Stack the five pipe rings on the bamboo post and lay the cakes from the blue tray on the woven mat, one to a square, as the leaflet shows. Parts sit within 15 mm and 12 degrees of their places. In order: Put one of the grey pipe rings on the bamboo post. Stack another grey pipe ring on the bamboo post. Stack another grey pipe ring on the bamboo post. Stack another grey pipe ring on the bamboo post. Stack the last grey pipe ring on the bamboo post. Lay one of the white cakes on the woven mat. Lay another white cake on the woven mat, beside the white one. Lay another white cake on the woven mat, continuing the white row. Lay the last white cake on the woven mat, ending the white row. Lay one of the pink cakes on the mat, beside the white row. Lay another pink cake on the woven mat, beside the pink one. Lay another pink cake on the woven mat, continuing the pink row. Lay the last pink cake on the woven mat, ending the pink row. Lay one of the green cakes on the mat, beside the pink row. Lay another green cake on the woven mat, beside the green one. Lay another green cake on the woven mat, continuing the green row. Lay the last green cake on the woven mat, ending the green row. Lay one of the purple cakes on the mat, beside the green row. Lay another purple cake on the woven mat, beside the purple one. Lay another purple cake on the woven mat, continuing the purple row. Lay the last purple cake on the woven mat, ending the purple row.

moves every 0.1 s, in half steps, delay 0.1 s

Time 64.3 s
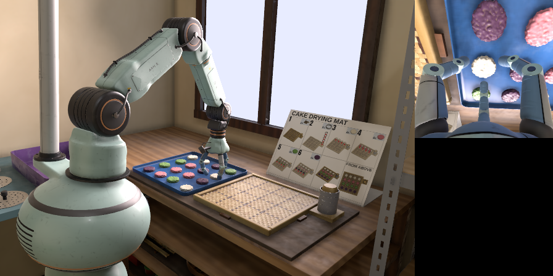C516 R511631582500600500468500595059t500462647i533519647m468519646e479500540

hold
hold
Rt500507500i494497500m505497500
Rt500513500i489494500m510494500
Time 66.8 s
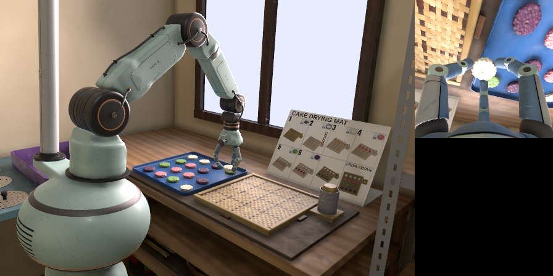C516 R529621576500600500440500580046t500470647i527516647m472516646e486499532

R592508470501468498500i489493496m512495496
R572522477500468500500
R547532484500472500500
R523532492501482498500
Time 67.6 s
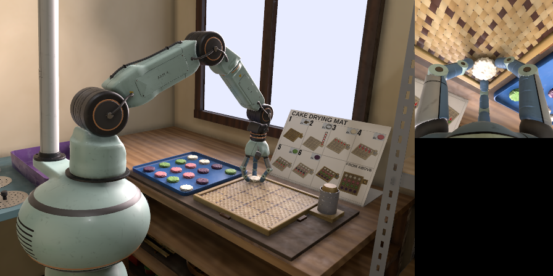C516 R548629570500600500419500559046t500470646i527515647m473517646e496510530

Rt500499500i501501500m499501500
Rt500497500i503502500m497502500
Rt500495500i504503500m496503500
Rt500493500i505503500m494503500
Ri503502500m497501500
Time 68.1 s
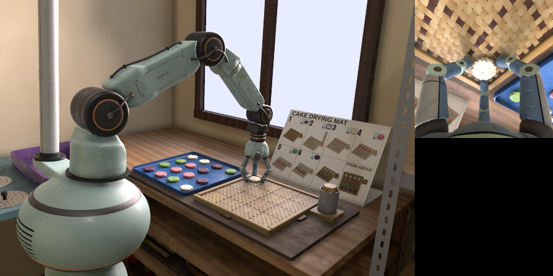C516 R548630570500600500419500559054t500466647i531518647m470519647e496510530

Rt500497500
hold
hold
R500486500500514500500
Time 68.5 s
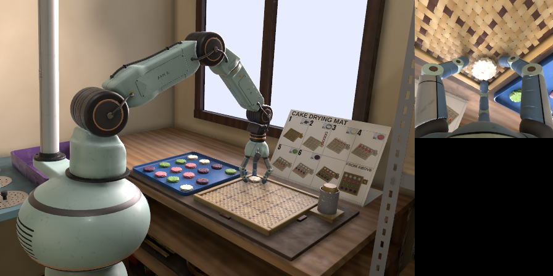C516 R548630570500600500419500559060t500462647i533519647m467519647e496510530

R496472499500526500500
R473458492500532500500
R444454484500532500500
R421466477500530500500
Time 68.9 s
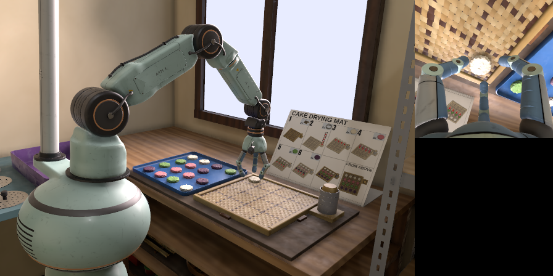C516 R542622568500600501434500575060t500462647i533519647m467519647e492501528

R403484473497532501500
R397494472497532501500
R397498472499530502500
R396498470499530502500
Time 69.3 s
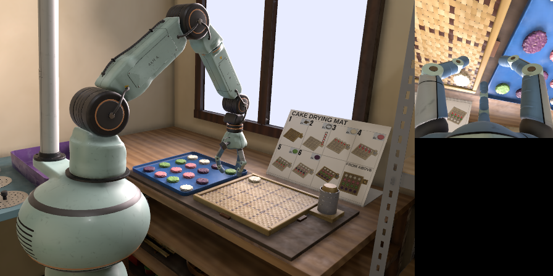C516 R523619563501600500451500587060t500462647i533519647m467519647e484491526

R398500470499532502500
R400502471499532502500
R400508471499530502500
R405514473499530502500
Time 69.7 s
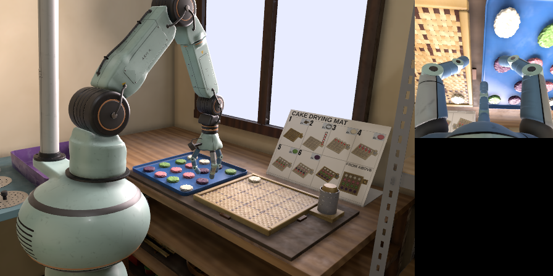C516 R498620556501600500476500597060t500462647i533519647m467519647e472481525

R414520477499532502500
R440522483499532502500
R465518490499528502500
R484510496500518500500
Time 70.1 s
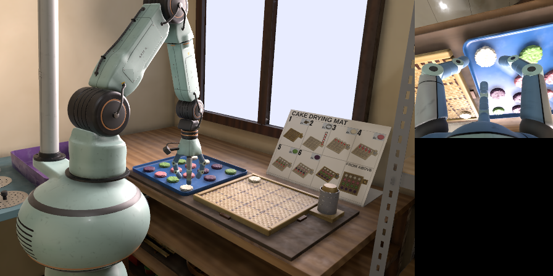C516 R484625552500600500499500600060t500462647i533519647m467519647e468481527

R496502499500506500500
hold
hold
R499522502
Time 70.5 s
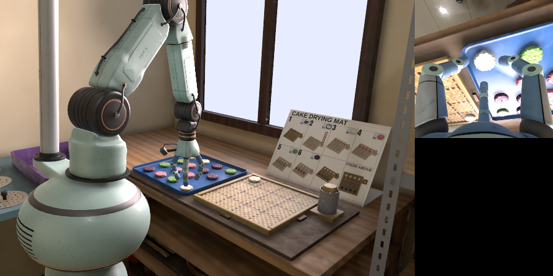C516 R483625552500600500502500600060t500462647i533519647m467519647e467481528

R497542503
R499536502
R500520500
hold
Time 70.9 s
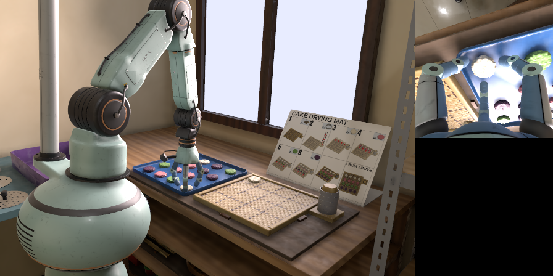C516 R483632552500600500502500600060t500462647i533519647m467519647e470486532

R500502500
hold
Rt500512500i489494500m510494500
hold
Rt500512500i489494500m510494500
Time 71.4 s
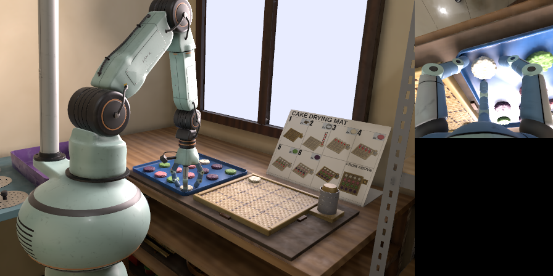C516 R483632552500600500502500600051t500467647i529517647m471517647e471486532

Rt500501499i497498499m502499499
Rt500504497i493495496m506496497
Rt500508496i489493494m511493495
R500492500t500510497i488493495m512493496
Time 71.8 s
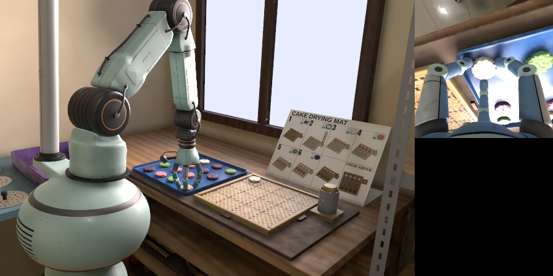C516 R483632552500600500502500600046t500469646i527515647m473516647e471486532

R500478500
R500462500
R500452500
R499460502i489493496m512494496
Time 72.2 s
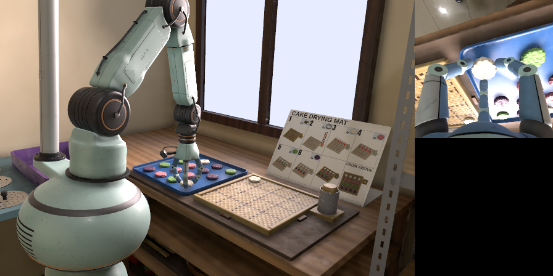C516 R483626552500600500502500600046t500469647i526516646m473516647e469483530

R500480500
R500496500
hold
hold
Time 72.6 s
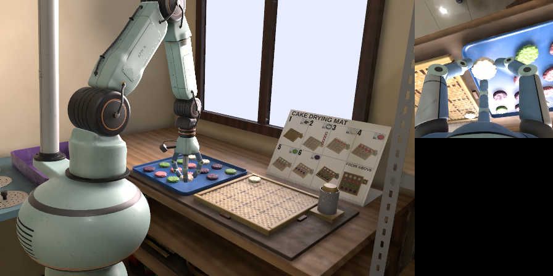C516 R483622552500600500502500600046t500469647i526515646m473516647e466479526

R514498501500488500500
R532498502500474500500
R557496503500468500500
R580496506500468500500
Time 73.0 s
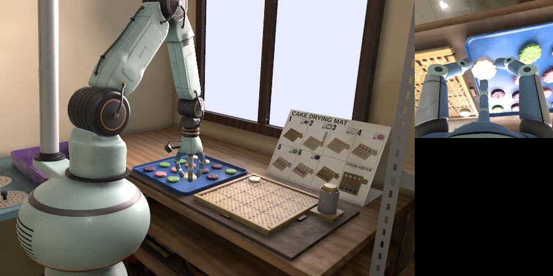C516 R490622552500600500486500599046t500469647i526515646m473516647e469480525

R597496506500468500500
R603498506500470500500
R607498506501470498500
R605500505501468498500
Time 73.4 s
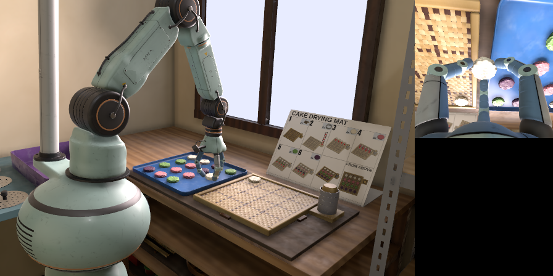C516 R512621554500600500463500593046t500469647i526515646m473516647e479485523

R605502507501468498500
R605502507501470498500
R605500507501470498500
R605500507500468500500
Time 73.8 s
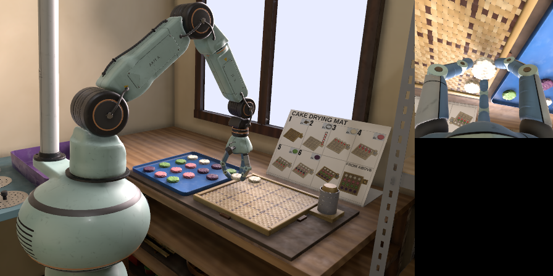C516 R535621555499600500442500582046t500469647i526515646m473516647e489493522

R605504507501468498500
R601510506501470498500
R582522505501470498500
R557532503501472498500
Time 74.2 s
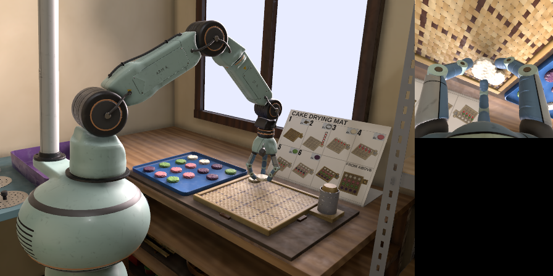C516 R555622556499600500426499568046t500469647i526515646m473516647e497503522

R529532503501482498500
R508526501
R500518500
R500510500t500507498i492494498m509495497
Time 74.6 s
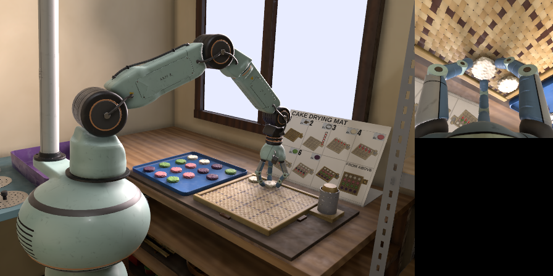C516 R561629556500600500419500559046t500469647i526515646m473516647e503513522

Rt500502499i497498499m503498499
R497502501t500499500i501500500m499500500
Rt500497500i502502500m497501500
Rt500495500i504503500m495503500
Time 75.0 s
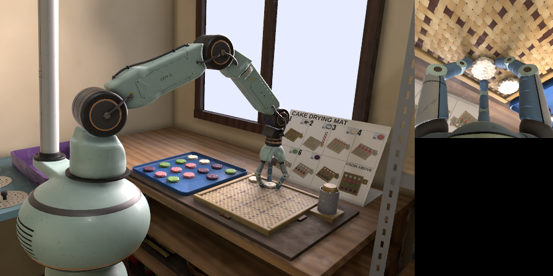C516 R561629556500600500419500559048t500468647i528516647m472516647e503513522

Rt500494500i505504500m494503500
Ri504502500m496502500
Rt500498500
hold
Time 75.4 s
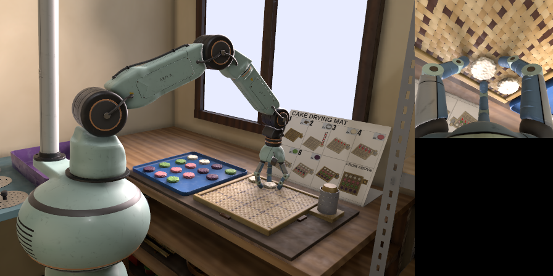C516 R560630556500600500419500559060t500462647i533519647m467519647e503513523

Rm501500500
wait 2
R501486498
R499470504
R480456522
R461454545
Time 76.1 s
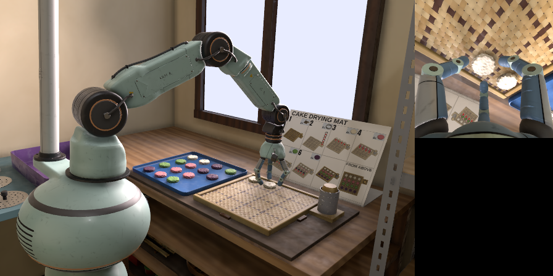C516 R559624558500600500419500559060t500462647i533519647m468519647e500509523

R445466564
R433484577
R429496582
R429500582
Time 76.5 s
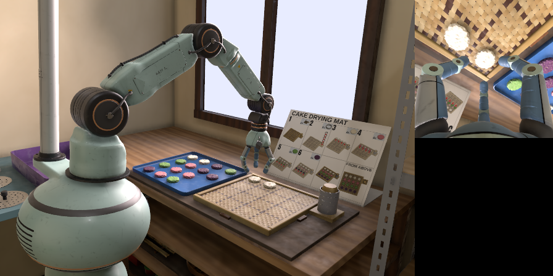C516 R547619572500600500419500559060t500462647i533519647m468519647e494505528

R427500581
R427500581
R429500582
R429500582
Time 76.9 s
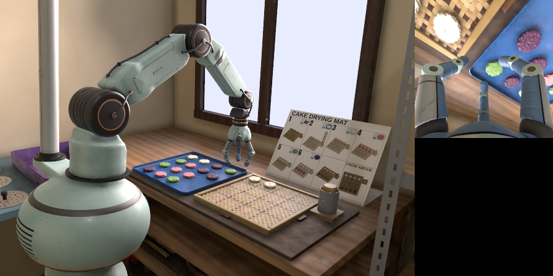C516 R531619590500600500419500559060t500462647i533519647m468519647e486505537

R428500583
R428502583
R430504580
R430508580
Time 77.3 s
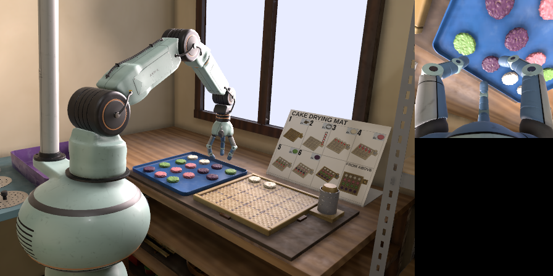C516 R513619610500600500419500559060t500462647i533519647m468519647e475510549

R434516575
R441522567
R457522548
R474518528
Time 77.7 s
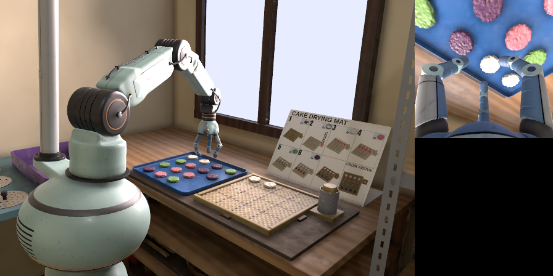C516 R501623625500600500419500559060t500462647i533519647m468519647e469518556

R489510513
hold
hold
hold
R502520501
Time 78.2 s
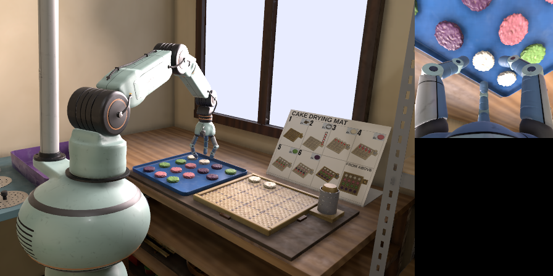C516 R499625626500600500419500559060t500462647i533519647m468519647e468520557

R502540501
R500538500
R500522500
hold
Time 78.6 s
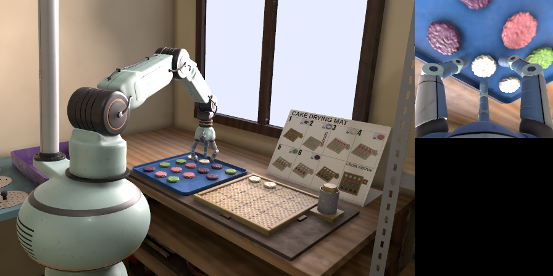C516 R500631626500600500419500559060t500462647i533519647m468519647e469524559

hold
Rt500506500i494497500m505497500
Rt500512500i489494500m510494500
Rt500512500i489494500m510494500
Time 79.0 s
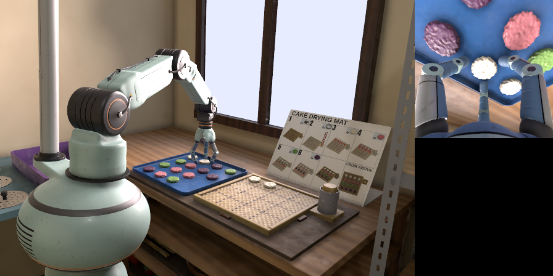C516 R500632626500600501419500559055t500465647i531518647m470518647e469525559

Rt500512500i489493500m510494500
Rt500503498i496497497m504498498
Rt500506497i491494496m508495496
R500500500t500509495i487492493m512493494
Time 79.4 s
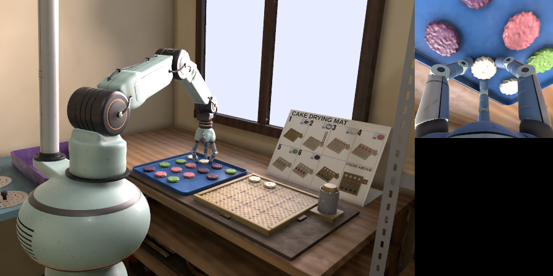C516 R500632626500600501419500559047t500469648i527516648m473516648e469524559

R500486500i488493495
R500470500t500509497
R500456500m511494496
R500450500
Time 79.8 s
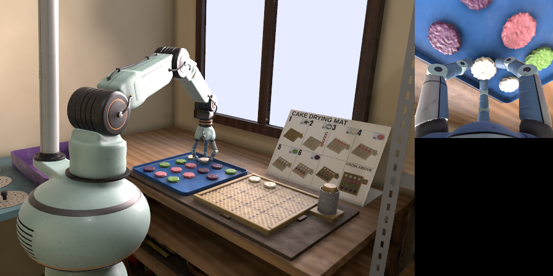C516 R500627626500600501419500559046t500469646i527516647m473516647e468520558

R500468500
hold
hold
R510500491
